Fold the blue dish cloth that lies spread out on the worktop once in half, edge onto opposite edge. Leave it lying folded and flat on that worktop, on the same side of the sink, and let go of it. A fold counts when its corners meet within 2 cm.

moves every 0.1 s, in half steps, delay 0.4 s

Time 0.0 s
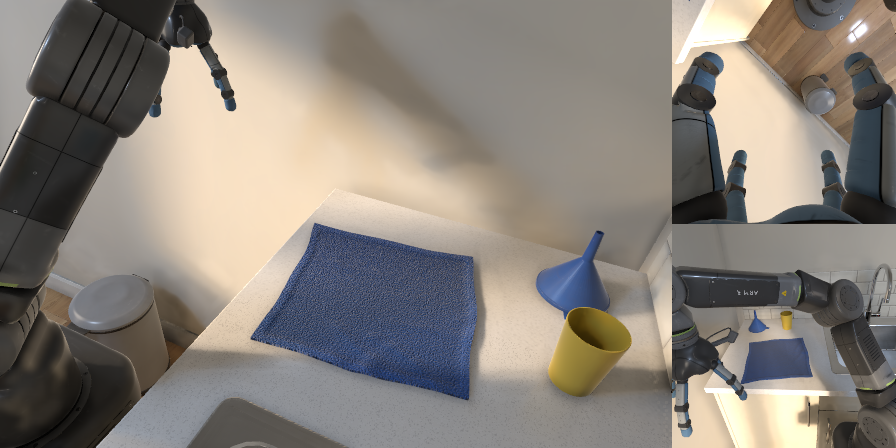C535 R439571444500600500409500540150t500414647i586500647m500586647r414500647e447535357

hold
Ri503500499r497500499
Ri511500495r489500495
Ri517500491r483500491
Ri521500487r479500487
Ri517500489r483500489
Ri511500492r489500492
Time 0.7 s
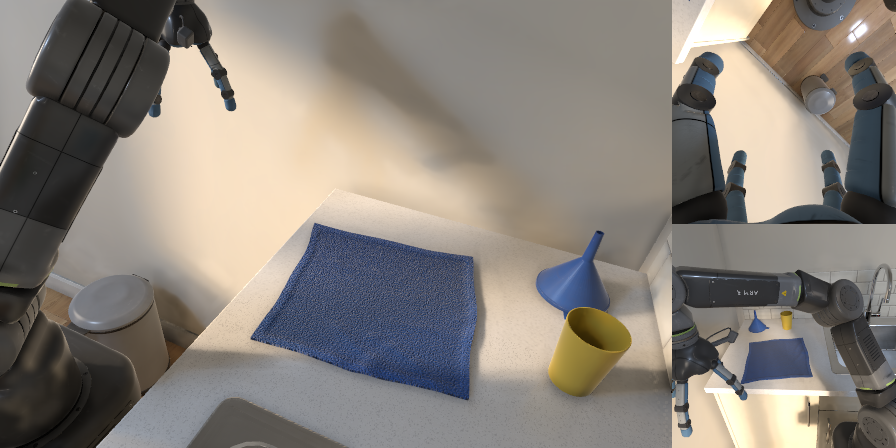C535 R439571444500600500409500540150t500414647i587500646m500586647r413500646e447535357

Ri507500494r493500494
hold
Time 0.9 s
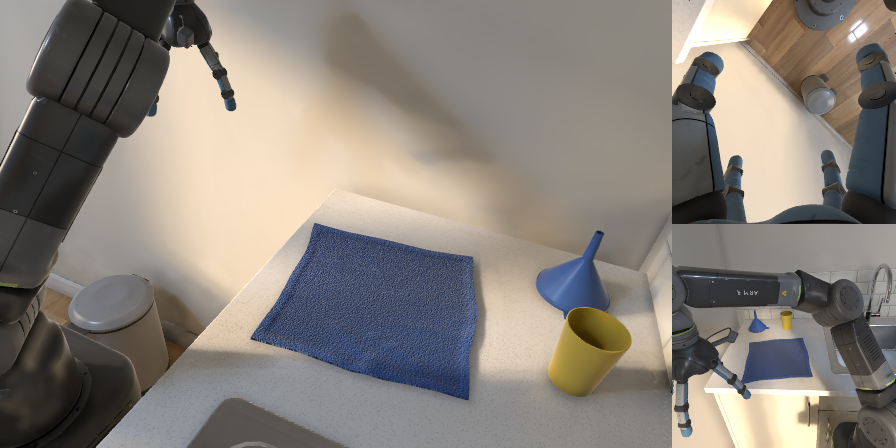C535 R439571444500600500409500540150t500414647i598500641m500586647r402500641e447535357

Rt500501500
R512502488t500506500m500494500
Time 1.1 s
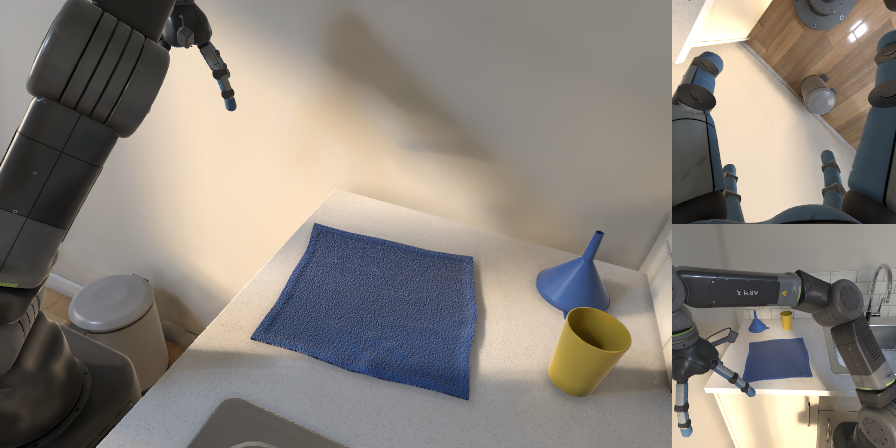C535 R439571444500600500409500540150t500414647i609500634m500586647r391500634e447535357

R532506470t500511500m500489500
R557510448500498500500t500511500m500489500
